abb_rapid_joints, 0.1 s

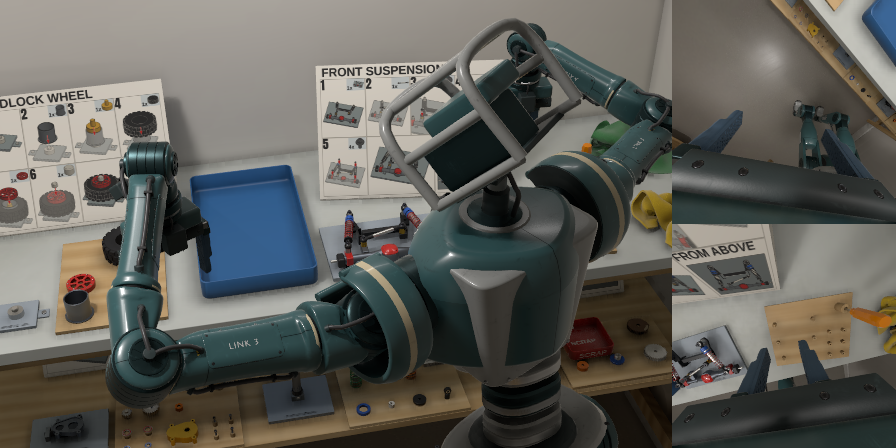R joints 83 79 -66 94 -90 106 -134, 411 -479 204, 1 0 -100, -53 -85 0, 40. L joints 128 78 -96 113 111 -115 39, 339 372 308, 0 0 -100, 0 -100 0, 110. Torso joints 405. Base. Camera -733 849 1213, 65 -49 -58, -61 -79 -3
T_ROB_R: MoveAbsJ [82.6,79.4,-66.4,94.1,-90.4,105.9,-134.0], vmax, fine, tool0;
T_ROB_R: g_MoveTo 40.3;
T_ROB_L: MoveAbsJ [128.0,77.6,-95.9,112.5,110.8,-115.2,39.4], vmax, fine, tool0;
T_ROB_L: g_MoveTo 110.0;
Set_torso [405.1];
Set_base [0.0,0.0,0.0];

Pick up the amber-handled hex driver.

T_ROB_R: MoveAbsJ [81.6,85.6,-65.7,91.9,-90.2,106.0,-140.7], vmax, fine, tool0;
Set_base [-0.1,-0.1,0.0];
